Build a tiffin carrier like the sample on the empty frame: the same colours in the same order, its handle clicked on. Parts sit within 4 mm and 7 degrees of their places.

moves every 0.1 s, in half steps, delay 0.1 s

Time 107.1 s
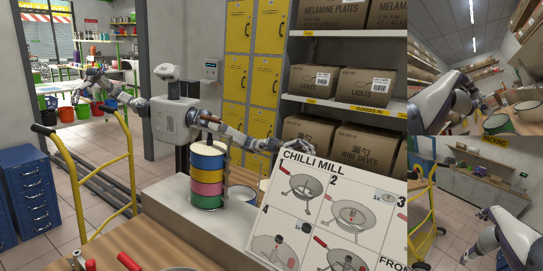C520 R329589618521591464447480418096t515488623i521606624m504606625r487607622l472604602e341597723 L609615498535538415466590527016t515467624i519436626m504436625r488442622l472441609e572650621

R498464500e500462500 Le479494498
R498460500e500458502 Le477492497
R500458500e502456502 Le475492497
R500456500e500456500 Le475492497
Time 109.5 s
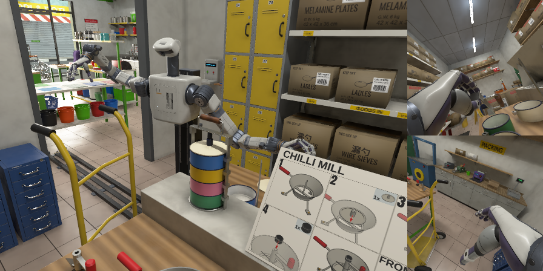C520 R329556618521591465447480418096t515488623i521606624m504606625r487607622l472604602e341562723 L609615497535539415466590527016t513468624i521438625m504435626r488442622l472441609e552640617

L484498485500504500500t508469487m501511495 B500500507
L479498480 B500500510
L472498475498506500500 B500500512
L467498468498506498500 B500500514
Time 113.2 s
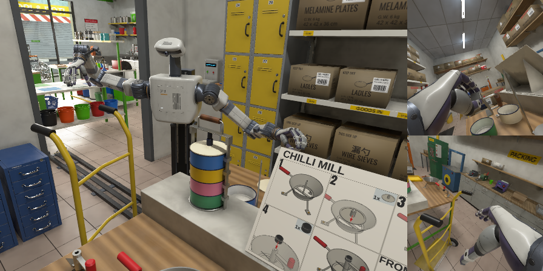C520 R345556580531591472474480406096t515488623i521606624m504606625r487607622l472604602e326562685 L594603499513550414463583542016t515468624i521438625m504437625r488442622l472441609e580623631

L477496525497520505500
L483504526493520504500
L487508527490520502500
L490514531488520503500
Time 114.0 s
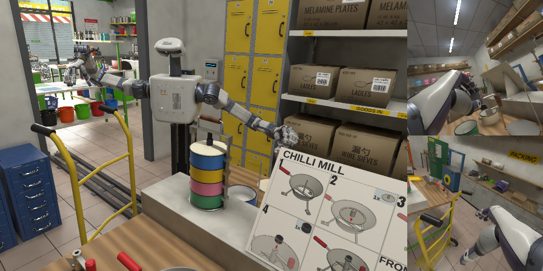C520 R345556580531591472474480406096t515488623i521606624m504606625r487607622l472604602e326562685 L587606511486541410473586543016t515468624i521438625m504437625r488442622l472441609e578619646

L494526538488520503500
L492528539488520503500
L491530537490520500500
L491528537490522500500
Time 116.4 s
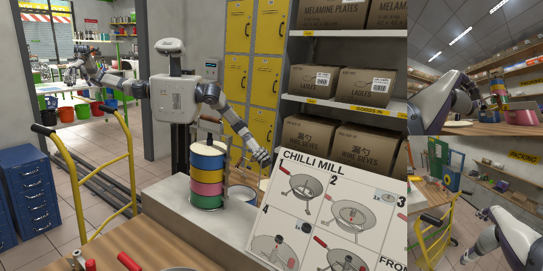C520 R345556580531591472474480406096t515488623i521606624m504606625r487607622l472604602e326562685 L566642554438501422470592525016t515468624i521438625m504437625r488442622l472441609e558632661

L504514501504498518500
L504516501502498520500
L507516503503498522500
L507516503505498522500
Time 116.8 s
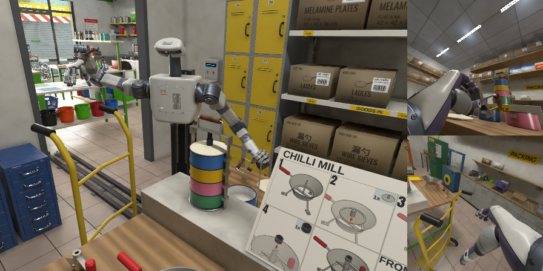C520 R345556580531591472474480406096t515488623i521606624m504606625r487607622l472604602e326562685 L567645554439495421458587527016t515468624i521438625m504437625r488442622l472441609e556634661

L505518503505498523500
L505518503505496523500
L504518501505496522500
L504518501505498522500
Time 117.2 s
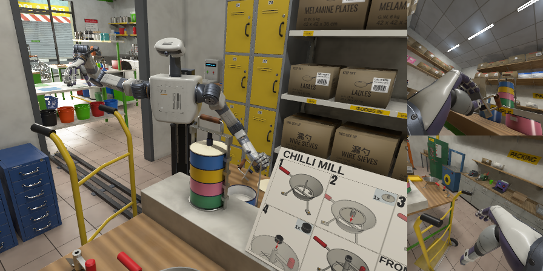C520 R345556580531591472474480406096t515488623i521606624m504606625r487607622l472604602e326562685 L568648554442489419446579529016t515468624i521438625m504437625r488442622l472441609e554636661

L504516501505498523500
L506512501505498522500
L504508501507498521500
L502506500507498521500
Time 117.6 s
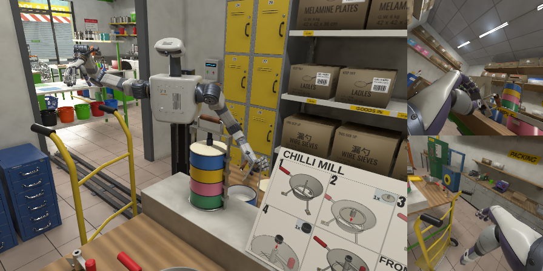C520 R345556580531591472474480406096t515488623i521606624m504606625r487607622l472604602e326562685 L570651554446483418432567531016t515468624i521438625m504437625r488442622l472441609e551637662

L502506500507498523500
L502506500509498521500
L502504500509498521500
L502504500509498521500t504469487m500509496
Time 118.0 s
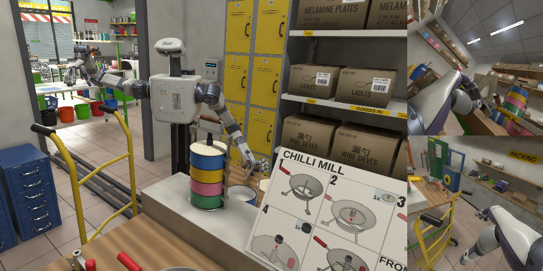C520 R345556580531591472474480406096t515488623i521606624m504606625r487607622l472604602e326562685 L570652554449480416424555533016t515468624i521438625m504437625r488442622l472441609e549637664

L504504499507498523500
L502504500507498523500
L502504500509498521500
L502504500509498521500
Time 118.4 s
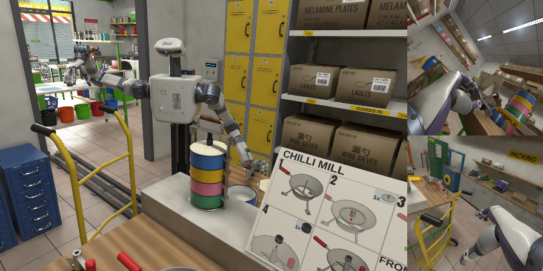C520 R345556580531591472474480406096t515488623i521606624m504606625r487607622l472604602e326562685 L571653554454477414415539535016t515468624i521438625m504437625r488442622l472441609e547636668

L504506499509498521500
L502506500507500521500
L502506500507500521500
L502506500509500521500
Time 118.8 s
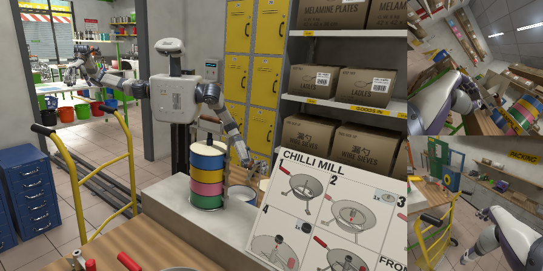C520 R345556580531591472474480406096t515488623i521606624m504606625r487607622l472604602e326562685 L572654554458475413410524537016t515468624i521438625m504437625r488442622l472441609e546635670

L502506500509500521500
L502506500509500521500
L502506500508498519500
L502504500506498517500
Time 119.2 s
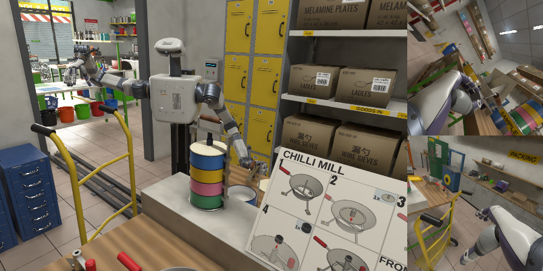C520 R345556580531591472474480406096t515488623i521606624m504606625r487607622l472604602e326562685 L572656554462475411408508537016t515468624i521438625m504437625r488442622l472441609e545633672

L502504500505500515500
L502504500505500513500
L502502500504500509500
L500500500501500506500
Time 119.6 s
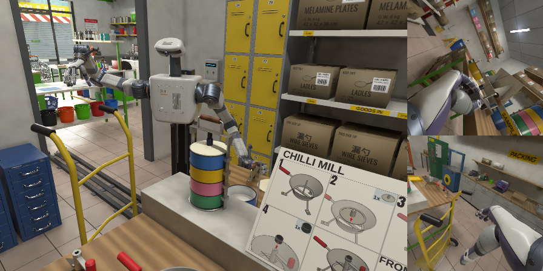C520 R345556580531591472474480406096t515488623i521606624m504606625r487607622l472604602e326562685 L573657554465475410407497537016t515468624i521438625m504437625r488442622l472441609e544632673

hold
hold
Lt501483495i500511497m500505499
Lt501500500i500501500m500501500
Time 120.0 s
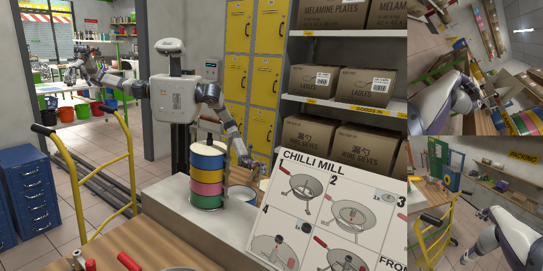C520 R345556580531591472474480406096t515488623i521606624m504606625r487607622l472604602e326562685 L573657554465474410407495537016t515468624i521438625m504437625r488442622l472441609e544632673

L500500500t500502500i500498500m500498500r500498500l500498500
Lt500504500i500496500m500496500r500495500l500495500
Lt500508500i500492500m500491500r500488500l501491500
Lt500507499r500491500l500491500
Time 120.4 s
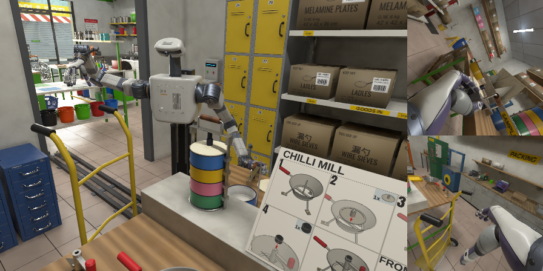C520 R345556580531591472474480406096t515488623i521606624m504606625r487607622l472604602e326562685 L573657554465474410407495537023t515472625i521434626m503434625r488439622l472437609e544632673

Lt500504500i500497500m501498500r500492500l500491500
Ll500495500
Lt500499500
hold
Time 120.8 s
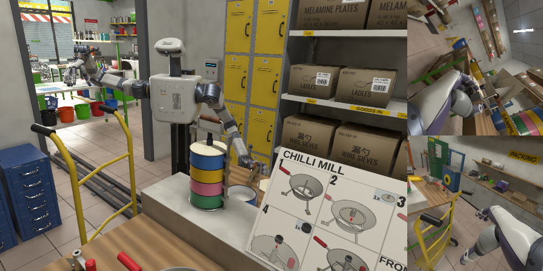C520 R345556580531591472474480406096t515488623i521606624m504606625r487607622l472604602e326562685 L573657554465474410407495537033t515478625i521430626m504430625r488429622l472428609e544632673

L505498513e494494509
L514494538
L523488552502498498500
L527480549505498497500
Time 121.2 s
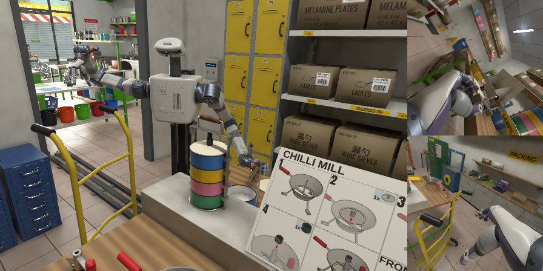C520 R345556580531591472474480406096t515488623i521606624m504606625r487607622l472604602e326562685 L575656558465475410407495537032t515477624i521430626m504430625r488429622l473428609e544631675

L529464520511496494500
L532446477520492488500
L533432446527488482500
L535428433528486480500
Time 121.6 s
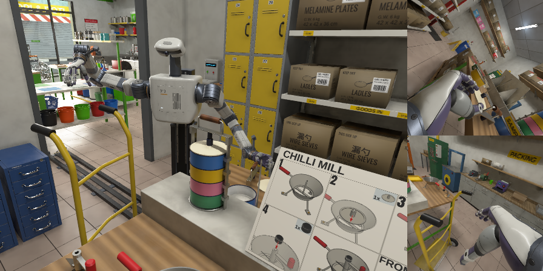C520 R345556580531591472474480406096t515488623i521606624m504606625r487607622l472604602e326562685 L582646557469490406405499531032t515477624i521430626m504430625r488429622l473427609e544625680

L535426433530486479500
L535424433530486479500
L533426434531486481500
L534426431531486481500e514562403
